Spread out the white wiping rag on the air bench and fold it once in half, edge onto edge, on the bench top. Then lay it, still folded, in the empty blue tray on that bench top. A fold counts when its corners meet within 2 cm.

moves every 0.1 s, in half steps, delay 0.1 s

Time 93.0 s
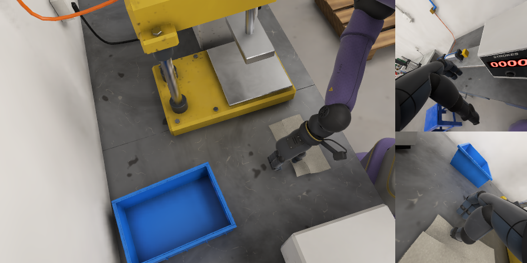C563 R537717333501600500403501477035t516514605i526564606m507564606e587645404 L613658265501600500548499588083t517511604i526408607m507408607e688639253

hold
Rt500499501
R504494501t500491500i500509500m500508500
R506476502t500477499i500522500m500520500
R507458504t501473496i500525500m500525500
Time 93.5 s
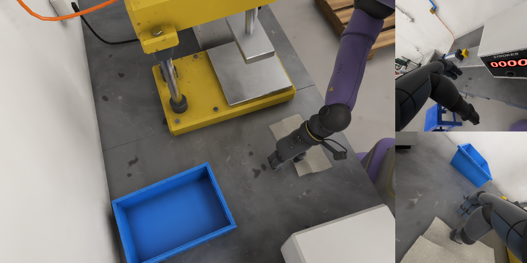C563 R537716333501600500403501477046t516508606i526569606m507569606e587645405 L613658265501600500548499588083t517511604i526408607m507408607e688639253

R513464507500498500500t500485498
R514480508500496500500t500496500
R516490508500496500500t500502501
R518492511500496500500
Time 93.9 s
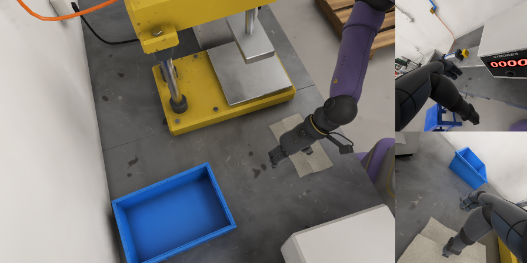C563 R539710335502600500403502475083t517488604i526591606m507591606e588642409 L613658265501600500548499588083t517511604i526408607m507408607e688639253

R520492511499496502500
R520494511499496502500e503488513
R520494511500496500500e501488513
R518492511500496500500
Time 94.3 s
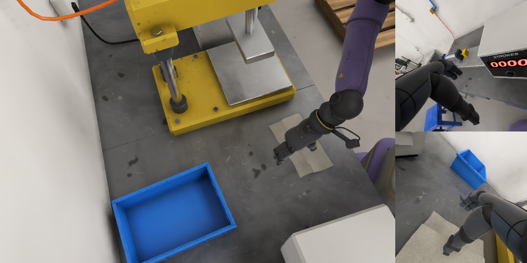C563 R543709337501600500404501472083t517490604i526591606m507591606e589639412 L613658265501600500548499588083t517511604i526408607m507408607e688639253

R520494511500496500500
R520494509500496500500
R520492511
R520492511500496500500
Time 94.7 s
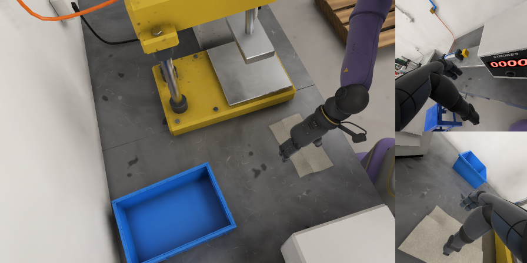C563 R547708339501600500405501469083t517490604i526591606m507591606e591637415 L613658265501600500548499588083t517511604i526408607m507408607e688639253

R520494511
R518494511500496500500
R518494511500496500500
R516492508
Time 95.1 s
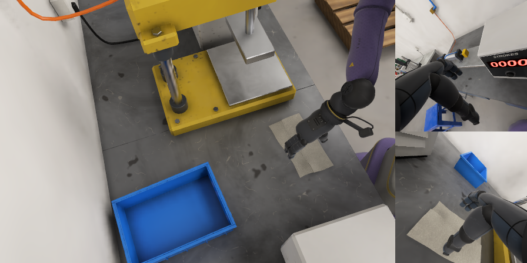C563 R551707341501600500406501466083t517490604i526591606m507591606e593635417 L613658265501600500548499588083t517511604i526408607m507408607e688639253

R513494506500498500500
R505498503
hold
hold
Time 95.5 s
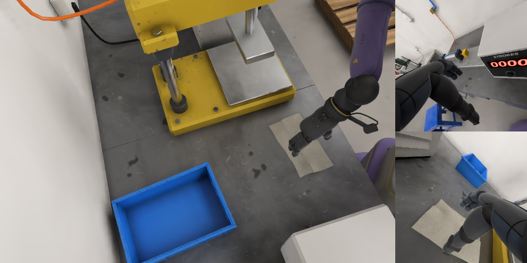C563 R552707342501600500406501465083t517490604i526591606m507591606e594634418 L613658265501600500548499588083t517511604i526408607m507408607e688639253

R502522507500496500500t500501500i500499500m500499500
R503546511500494500500t500506502i500495501m500497501
R504544507500496500500t500502500i500499500m500499500e501510490
R503532503t500499500
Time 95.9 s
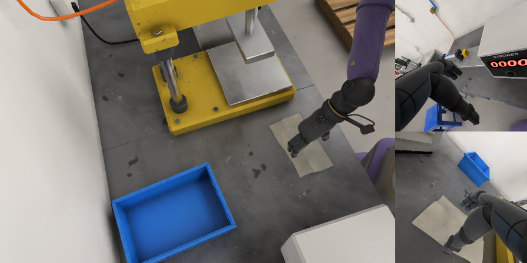C563 R552713344501600501407502463080t517493605i526589607m507589607e594636417 L613658265501600500548499588083t517511604i526408607m507408607e688639253

R502516501
hold
R503500503500500500500
hold
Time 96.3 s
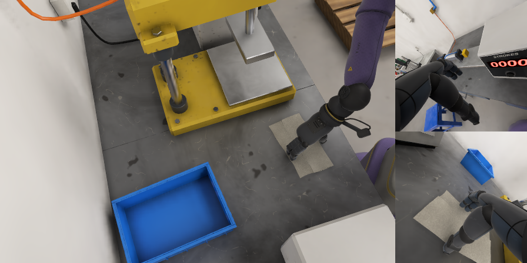C563 R552717344501600500407501462083t517491605i526590606m507590606e595637416 L613658265501600500548499588083t517511604i526408607m507408607e688639253

Ri500499500m500499500
R500500500t500504501i500496501m500497501
Rt500503501i500495500m500495500
R498500501i500499500m500499500
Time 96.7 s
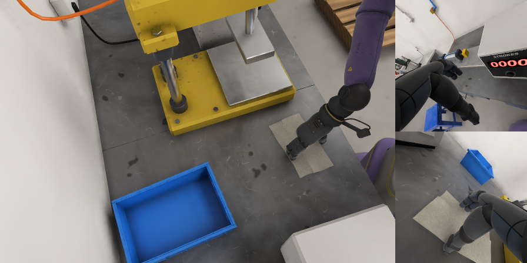C563 R552717343501600500407501462079t517493605i526588607m507588607e594637416 L613658265501600500548499588083t517511604i526408607m507408607e688639253

R498500501t500506501i500497500m500498500
R498498499t500504500i500497500m500497500
R498498499t500502500m500498500
R498498499501500498500t500505501i500494501m500496501
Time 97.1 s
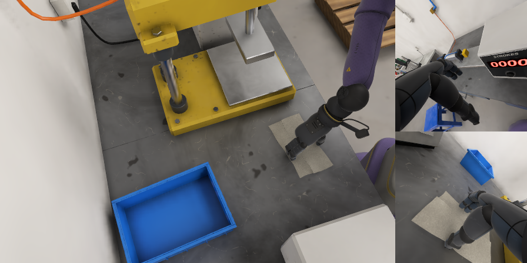C563 R551717343501600500407501462072t517497606i526585606m507585606e594637415 L613658265501600500548499588083t517511604i526408607m507408607e688639253

R498498499t500509501i500491500m500495500
R498500499t500509501
R498500501502500499500t500507500i500493500m500497500
R498500501t500506500i500493500m500497500
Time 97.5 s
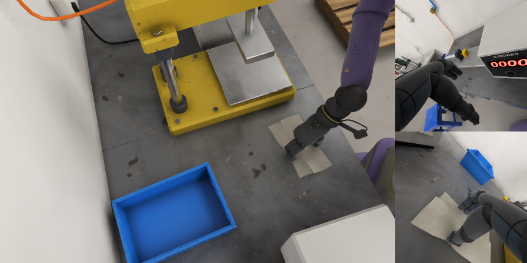C563 R550716343502600501407502462058t517505607i526579606m507579606e592637415 L613658265501600500548499588083t517511604i526408607m507408607e688639253

R498500499501500498500t500505499i500493500m500497500
R498500499t500505499i500493500m500497500
R498500499t500505499i500493500m500496500
R500500500t500506499i500492499m500495500
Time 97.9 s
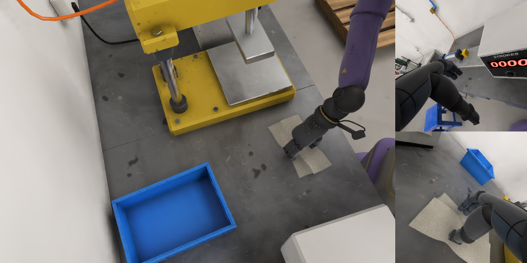C563 R549716342502600501407502462047t517511606i526574606m507574606e591637415 L613658265501600500548499588083t517511604i526408607m507408607e688639253

R500500500t500507499i500491499m500494500
R499500502502500499500t500507499i500491499m500494500
R498500501t500506499i500492499m500495500
R498500499501500498500t500503500i500494500m500496500
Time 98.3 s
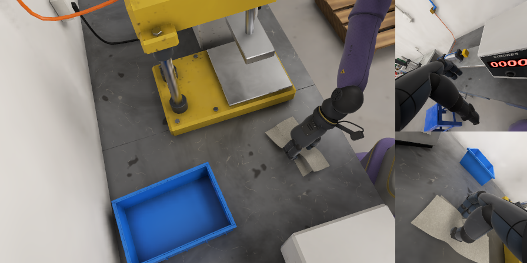C563 R548716342503600501407503462031t517519605i526565606m507565606e590637414 L613658265501600500548499588083t517511604i526408607m507408607e688639253

R498500499t500501500
R498500499501500498500t500499500i500499500m500500501
R498500499t500498501i500501501
R498500499501500498500t500497501i500502501m500502501
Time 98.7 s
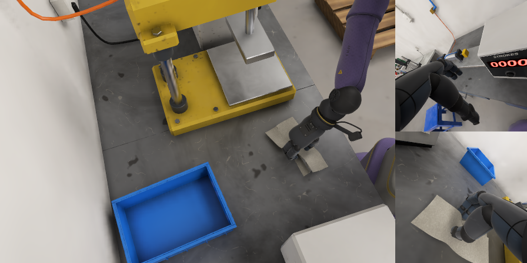C563 R547716341504600501407504462028t517519605i526562606m507562606e589637414 L613658265501600500548499588083t517511604i526408607m507408607e688639253

R498500499501500496500
Ri500503501m500503501
Rt500499500
R501502502
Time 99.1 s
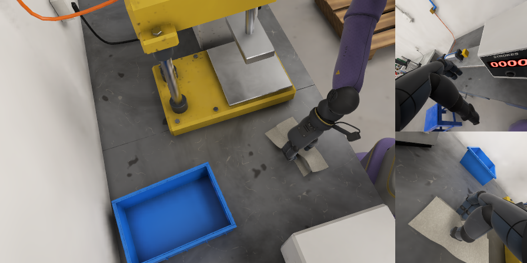C563 R547716341505600501408505462031t517516606i526563606m507563606e587637414 L613658265501600500548499588083t517511604i526408607m507408607e688639253

R501502502502500501500i500503501m500503501
Ri500504501m500504501
hold
R501500502
R501486502500500500500
R498470501499500504500
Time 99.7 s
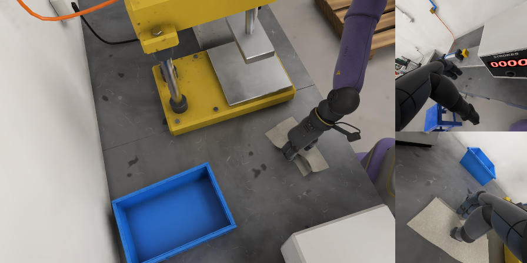C563 R547716341505600502407505462034t517516606i526565607m507565607e588637414 L613658265501600500548499588083t517511604i526408607m507408607e688639253

R496460499i500499500m500499500
R499458498499500504500
R499458498497500505500e493484513
R498460499497500505500
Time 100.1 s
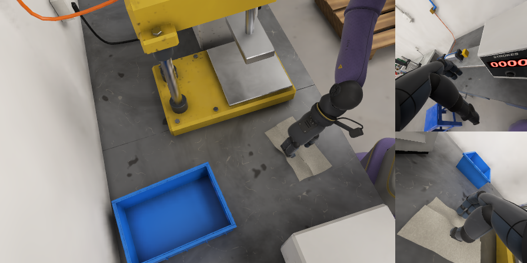C563 R545708341502600501407502462034t517516606i526566607m507566607e587634417 L613658265501600500548499588083t517511604i526408607m507408607e688639253

R500476500
hold
R502496501
hold
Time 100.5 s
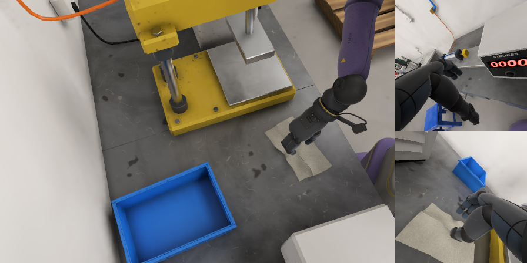C563 R545704341500600500407500462034t517516606i526565607m507565607e586633418 L613658265501600500548499588083t517511604i526408607m507408607e688639253

hold
Rt500492501i500507500m500507500
Rt500476499i500523497m500523497
Rt498463492i500537491m500535492
Rt499464486i500535489m500538486
Rt499475486i500526487
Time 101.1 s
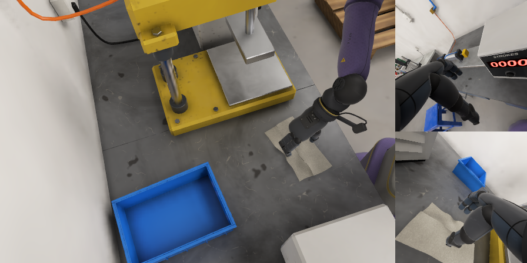C563 R545704341500600500407500462083t516488603i526594603m507594603e586633418 L613658265501600500548499588083t517511604i526408607m507408607e688639253

Rt501488491m500514492
hold
Rt501498497
Rt501502501i500494505m500494505
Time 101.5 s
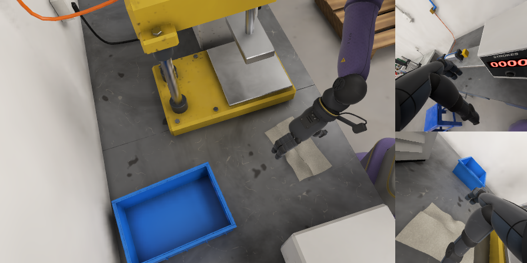C563 R545704341500600500407500462083t517470592i526613592m507613592e586633418 L613658265501600500548499588083t517511604i526408607m507408607e688639253

Rt500509507i500488509m500488509
Rt500511508i500488509m500488509
Rt500509506i500488508m500488508
Rt500505503i500488506m500488506
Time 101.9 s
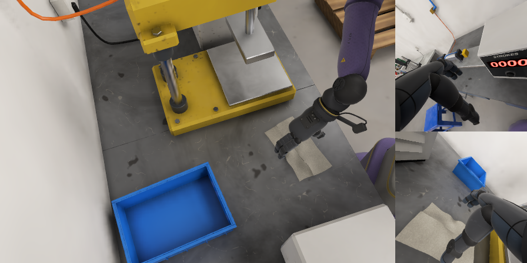C563 R545704341500600500407500462083t517479599i526600602m507600602e586633418 L613658265501600500548499588083t517511604i526408607m507408607e688639253

Rt500504502i500488504m500488504
Rt500504503i500489502m500489502
Rt500506504i500489501m500489501
Rt500507503i500487500m500487500
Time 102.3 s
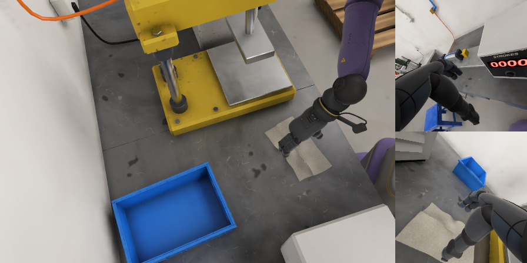C563 R545704341500600500407500462083t517485602i526585606m507585606e586633418 L613658265501600500548499588083t517511604i526408607m507408607e688639253

Rt500511503i500488500m500488500
Rt500516502i500488500m500488500
Rt500515501i500488500m500488500
Rt500509500i500488500m500488500
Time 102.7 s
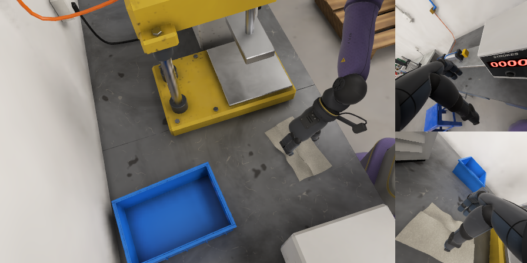C563 R545704341500600500407500462053t517501607i526570607m507570607e586633418 L613658265501600500548499588083t517511604i526408607m507408607e688639253

Rt500507499i500488500m500488500
Rt500510500i500488500m500488500
Rt500511500i500489500m500489500
Rt500511500i500495500m500495500
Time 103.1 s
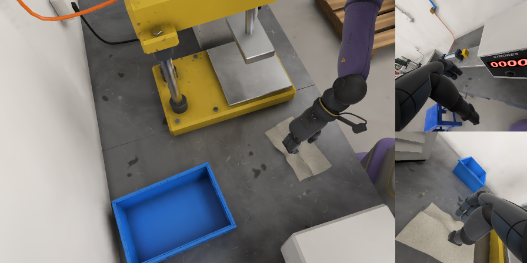C563 R545704341500600500407500462027t517512606i526555607m507555607e586633418 L613658265501600500548499588083t517511604i526408607m507408607e688639253

Rt500511500i500496500m500496500
Rt500512500
Rt500507500i500499500m500499500
Rt501509497i500493497m500496498
